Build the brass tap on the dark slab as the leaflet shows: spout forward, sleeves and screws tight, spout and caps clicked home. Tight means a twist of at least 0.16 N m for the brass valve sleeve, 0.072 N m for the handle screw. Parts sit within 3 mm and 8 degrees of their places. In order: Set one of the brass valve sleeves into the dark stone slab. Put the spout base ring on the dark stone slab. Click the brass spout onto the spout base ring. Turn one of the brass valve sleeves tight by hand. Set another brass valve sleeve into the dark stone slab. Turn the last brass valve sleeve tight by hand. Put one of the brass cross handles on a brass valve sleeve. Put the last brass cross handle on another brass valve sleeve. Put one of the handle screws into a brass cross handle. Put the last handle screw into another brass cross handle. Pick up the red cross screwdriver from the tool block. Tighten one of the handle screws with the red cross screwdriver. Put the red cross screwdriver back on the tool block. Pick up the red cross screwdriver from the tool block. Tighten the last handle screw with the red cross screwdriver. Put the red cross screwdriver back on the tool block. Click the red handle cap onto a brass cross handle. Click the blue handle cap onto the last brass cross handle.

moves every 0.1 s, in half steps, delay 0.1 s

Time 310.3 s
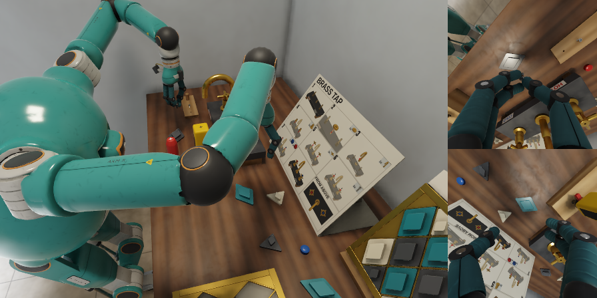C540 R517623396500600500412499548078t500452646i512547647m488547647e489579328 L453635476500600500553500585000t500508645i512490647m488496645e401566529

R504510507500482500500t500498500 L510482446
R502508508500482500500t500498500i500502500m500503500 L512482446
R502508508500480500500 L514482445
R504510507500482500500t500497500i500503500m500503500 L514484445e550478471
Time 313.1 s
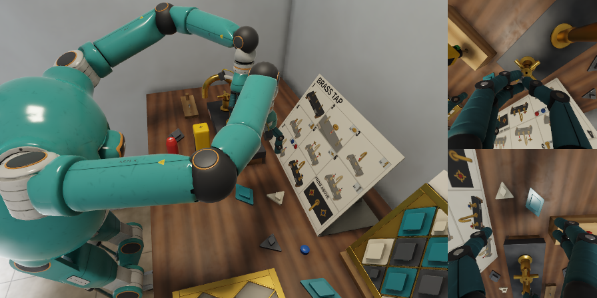C540 R520633403500600500402500478104t500439646i512560647m488560647e490586336 L511628444495599491554510584000t500508645i512491647m488497645e453568492

L512512500
L503504501
hold
hold
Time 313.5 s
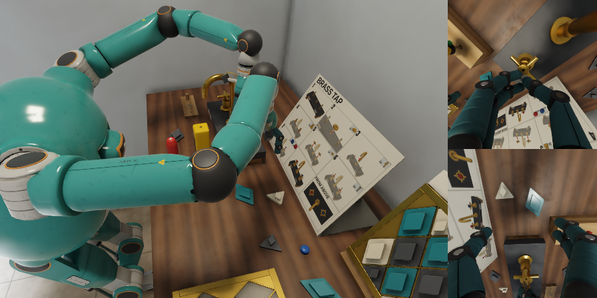C540 R520633403500600500402500478104t500439646i512560647m488560647e490586336 L512630444495600491554510584000t500508645i512491647m488497645e454568491

L500502500
hold
L498502501
L498502501
L498502501
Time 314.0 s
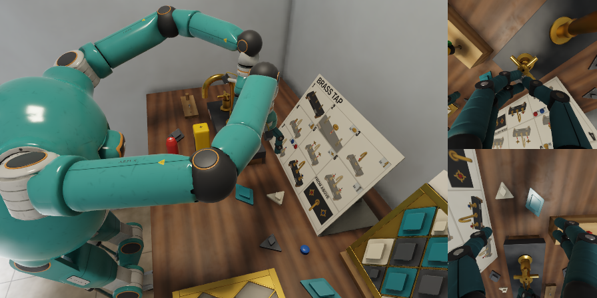C540 R520633403500600500402500478104t500439646i512560647m488560647e490586336 L512630444495600491554510584000t500508645i512491647m488497645e454569491

L498504501501500497500
L498504501
L497504499
L497506499501500497500
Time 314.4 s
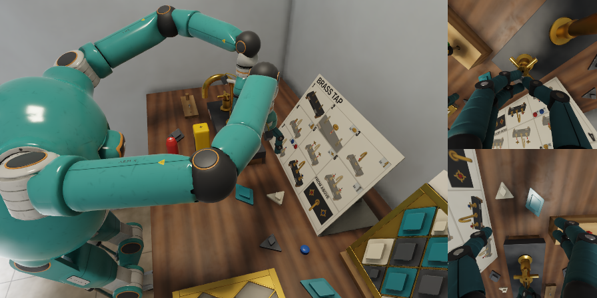C540 R520633403500600500402500478104t500439646i512560647m488560647e490586336 L512631444496600492554509584000t500508645i512491647m488497645e453569492

L498506501
hold
L498502501
L500502500
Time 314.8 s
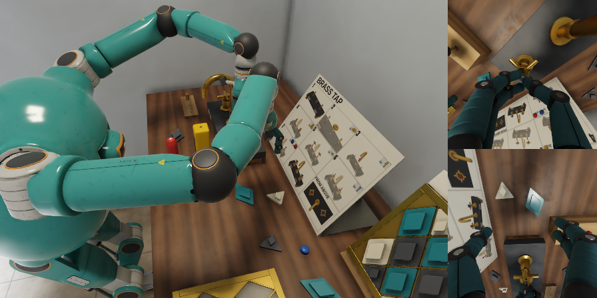C540 R520633403500600500402500478104t500439646i512560647m488560647e490586336 L512632444498600492554508584000t500508645i512491647m488497645e453569493

L502502499501500497500
hold
hold
hold
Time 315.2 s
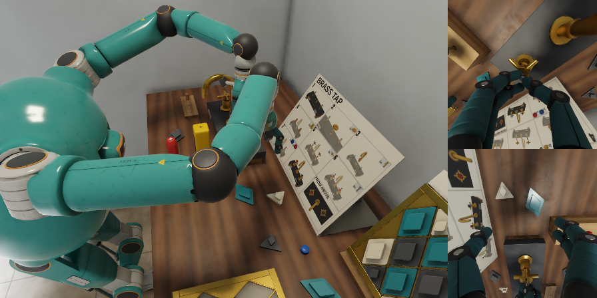C540 R520633403500600500402500478104t500439646i512560647m488560647e490586336 L512632444499600492554507584000t500508645i512491647m488497645e453569493

hold
L500502500
L499502503
L501502502
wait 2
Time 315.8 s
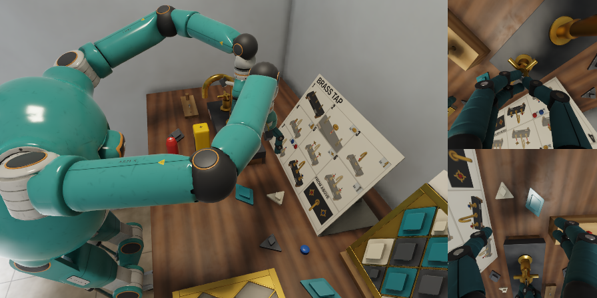C540 R520633403500600500402500478104t500439646i512560647m488560647e490586336 L512632444499600492554507584000t500508645i512491647m488497645e453569493

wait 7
L500502500
hold
L501502497
L501502497
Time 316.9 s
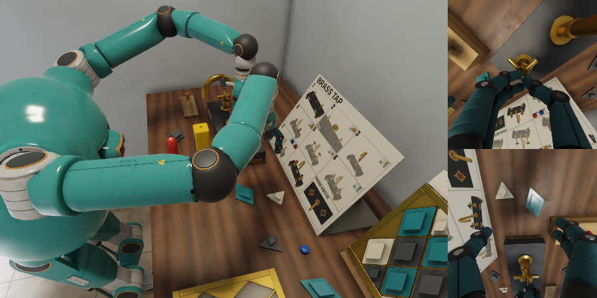C540 R520633403500600500402500478104t500439646i512560647m488560647e490586336 L512633444499600492554507584000t500508645i512491647m488497645e453569493

hold
L500502500
Li500509496
L500502500
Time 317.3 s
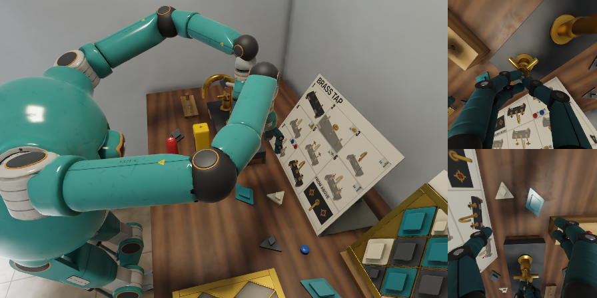C540 R520633403500600500402500478104t500439646i512560647m488560647e490586336 L512633444499600492554507584000t500508645i512491647m488497645e453569493

L500502500
L500502500
hold
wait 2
L498502501
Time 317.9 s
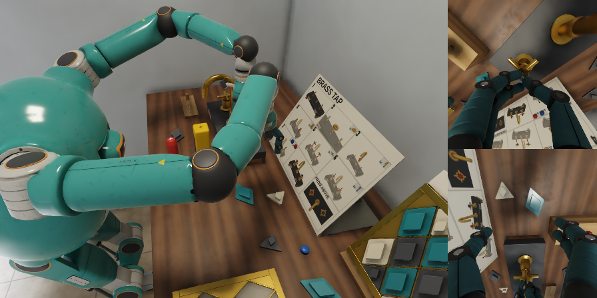C540 R520633403500600500402500478104t500439646i512560647m488560647e490586336 L512634444499600492554507584000t500508645i512491647m488497645e453569493

hold
L501504502
hold
L500504500
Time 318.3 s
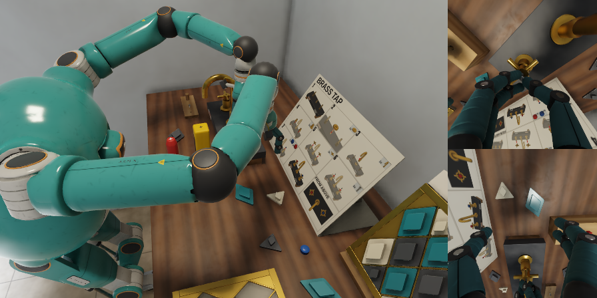C540 R520633403500600500402500478104t500439646i512560647m488560647e490586336 L512634444499600492554507584000t500508645i512491647m488497645e453570493

hold
L498502501
hold
hold
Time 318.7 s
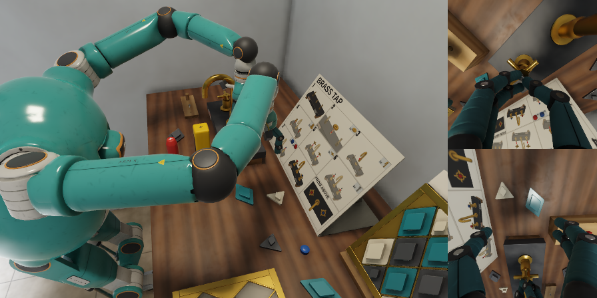C540 R520633403500600500402500478104t500439646i512560647m488560647e490586336 L512635444499600492554507584000t500508645i512491647m488497645e453570493

hold
L500502500
L500504500
hold
hold
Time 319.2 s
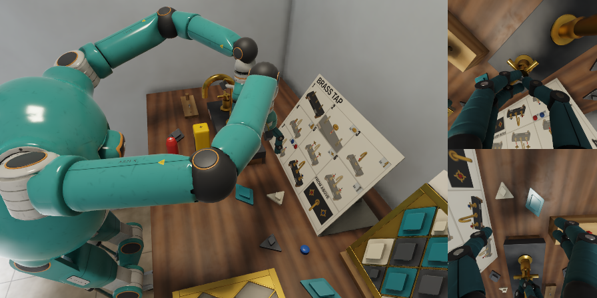C540 R520633403500600500402500478104t500439646i512560647m488560647e490586336 L512635444499600492554507584000t500508645i512491647m488497645e453570493

L501500497
hold
L500500500
hold
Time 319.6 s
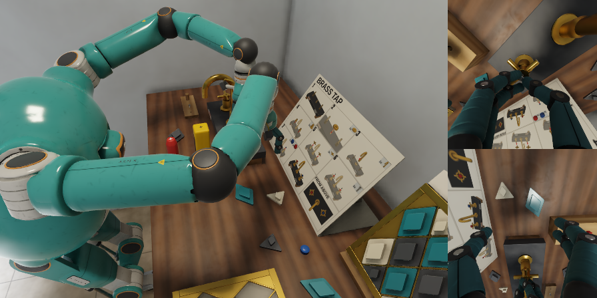C540 R520633403500600500402500478104t500439646i512560647m488560647e490586336 L512635444499600492554507584000t500508645i512491647m488497645e453570493

Lt500496498i500507497
Lt500499499i500502499
Lt500501500i500499500m500499500
Lt500502500i500498500m500497500
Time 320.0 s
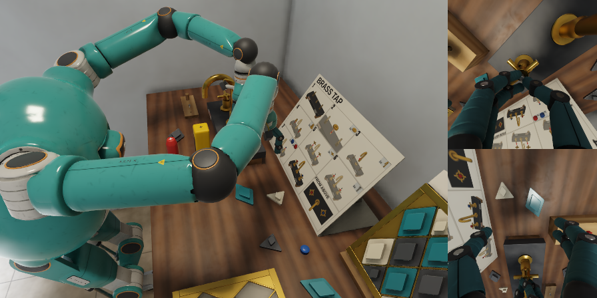C540 R520633403500600500402500478104t500439646i512560647m488560647e490586336 L512635444499600492554507584000t500509645i512490647m488497645e453570493

Lt500503500i500497500m500496500
Lt500504500i500496499m500495500
Lt500508500i500493499m500491501
Li500496500m500491502
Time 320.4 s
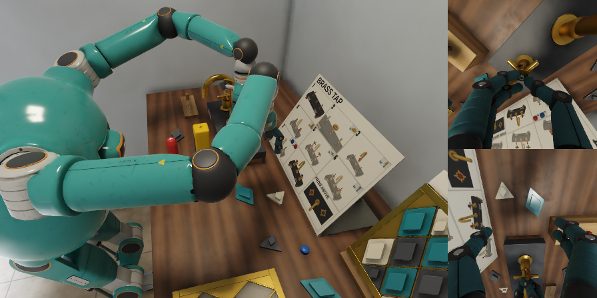C540 R520633403500600500402500478104t500439646i512560647m488560647e490586336 L512635444499600492554507584006t500513646i512487647m488492645e453570493

Lm500493502
Lm500496501
hold
Lm500498500
hold
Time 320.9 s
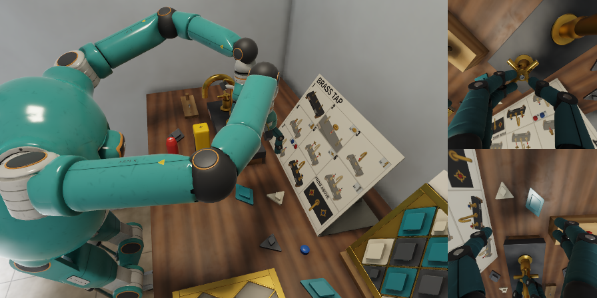C540 R520633403500600500402500478104t500439646i512560647m488560647e490586336 L512635444499600492554507584018t500518646i512483647m488483647e453570493

hold
L501482502
L499466503
L493462500
L481468495504500500500
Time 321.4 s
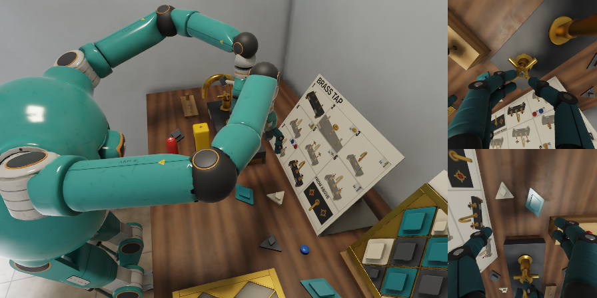C540 R520633403500600500402500478104t500439646i512560647m488560647e490586336 L511630444499600492554507584018t500518646i512483647m488483647e452568493

L453472488507500500500
L425476484509500499500
L412484485508498498500
L409492487506498499500e466468525
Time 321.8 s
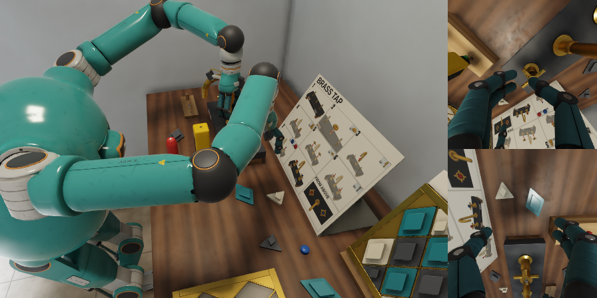C540 R520633403500600500402500478104t500439646i512560647m488560647e490586336 L497624441500600498554501584018t500518646i512483647m488483647e447561497

L409498487
L409500484t500499500
R500500500 L410502488
L413506498
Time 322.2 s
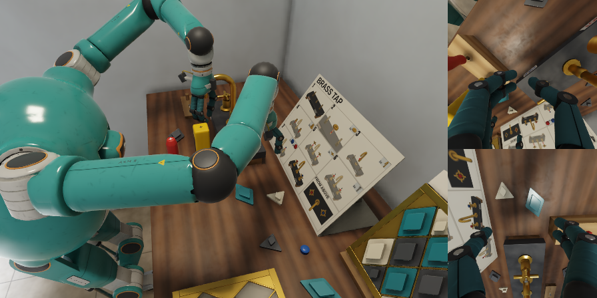C540 R520633403500600500402500478104t500439646i512560647m488560647e490586336 L477624438501600500553500585018t500518646i512483647m488483647e440557503

L428506512
L445504525m500501500
L457508542
L465514555e452508545
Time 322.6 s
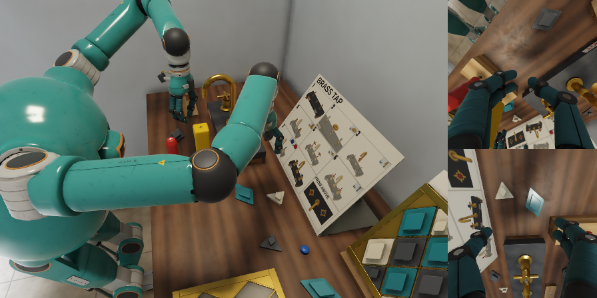C540 R520633403500600500402500478104t500439646i512560647m488560647e490586336 L464626444501600500553500585017t500518645i512483647m488483647e431557511

L471518568
L470520576
R500504500500500500500 L470526578
L474522578i500501500
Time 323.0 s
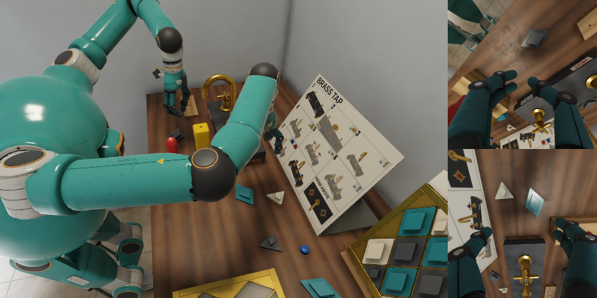C540 R520634403500600500402500478104t500439646i512560647m488560647e490585336 L457630459500600499553500585017t500518646i512483647m488484646e417561522

L477522576
L480522572
L483522570
L488524570
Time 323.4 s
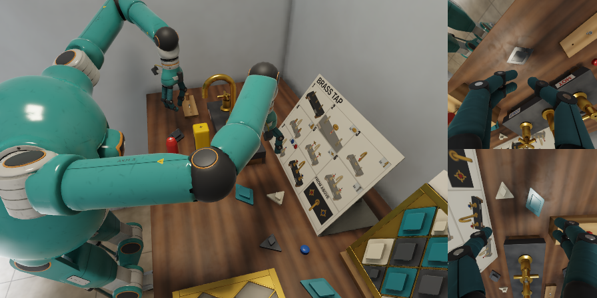C540 R520633403500600500402500478104t500439646i512560647m488560647e490585335 L453635476500600499553500585016t500518646i512484647m488484646e401566529

L493526571
L499528573
L505530576
L511532577
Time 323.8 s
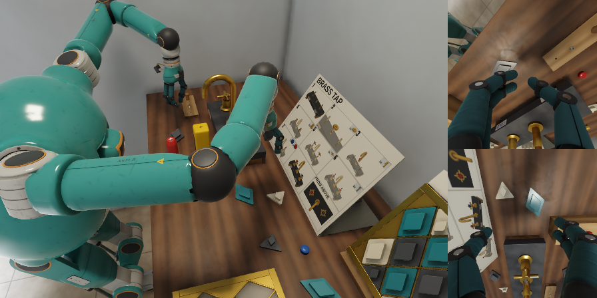C540 R520633403500600500402500478104t500439646i512560647m488560647e490585335 L452641492500600499553501585016t500518646i512484647m488484646e391570532

L512534576
L515536572
L517536569
L518538566
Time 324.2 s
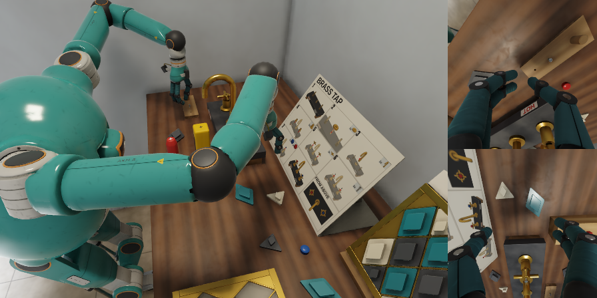C540 R520633403500600500402500478104t500439646i512560647m488560647e490585336 L456649508500600499553501585016t500518646i512484647m488484646e388572533

L518538559
L515538549
L510534533
L507530519
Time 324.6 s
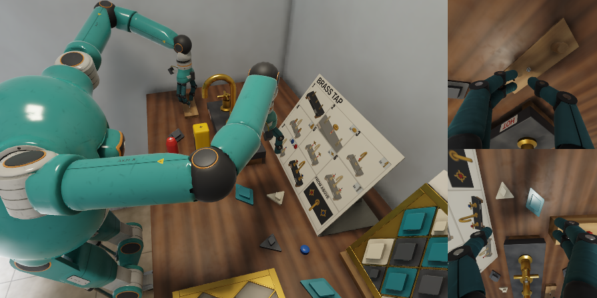C540 R520633403500600500402500478104t500439646i512560647m488560647e490585336 L459657519500600499553501585016t500518646i512484647m488484646e390574533

L502518508
hold
L500500500
hold
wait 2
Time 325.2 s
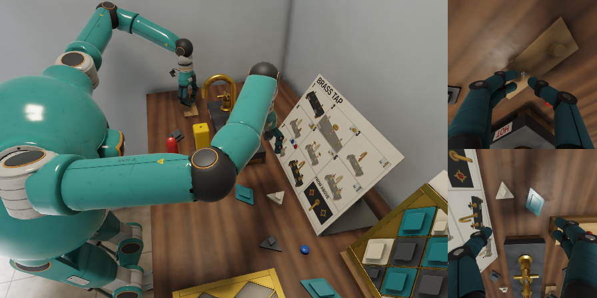C540 R520633403500600500402500478104t500439646i512560647m488560647e490585336 L459660520500600500553500585016t500518646i512484647m488484646e391574533

L500502500
L501506502
L501508502
L501508502
L501508502
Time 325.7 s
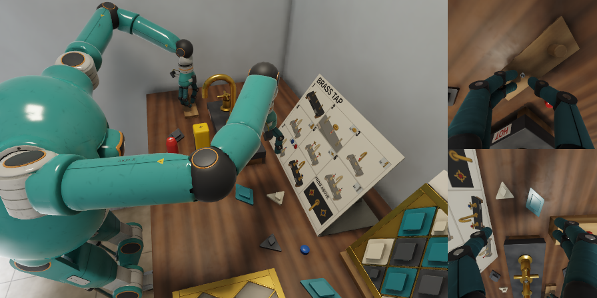C540 R520633403500600500402500478104t500439646i512560647m488560647e490585336 L459661520500600500553500585016t500518646i512484647m488484646e391575533

L501508502
L498508501
L498508501
L501508502
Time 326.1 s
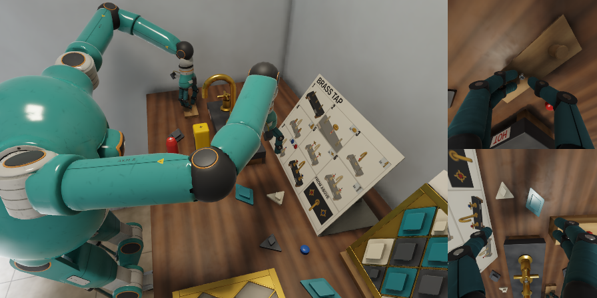C540 R520633403500600500402500478104t500439646i512560647m488560647e490585336 L459663520500600500553500585016t500518646i512484647m488484646e392575533

hold
L502502499
hold
L500502500
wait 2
Lt500495500i500505500m500505500
hold
Lt500495500i500505500m500505500
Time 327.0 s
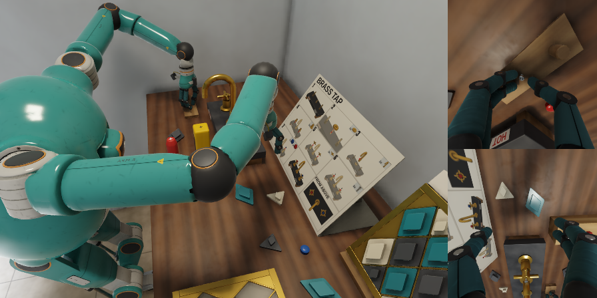C540 R520633403500600500402500478104t500439646i512560647m488560647e490585336 L460663520500600500553500585013t500516646i512486647m488486647e392575533

Lt500495500i500506500m500505500
Lt500495500i500505500m500505500
Lt500495500i500506500m500505500
Lt500500499i500500499m500505500
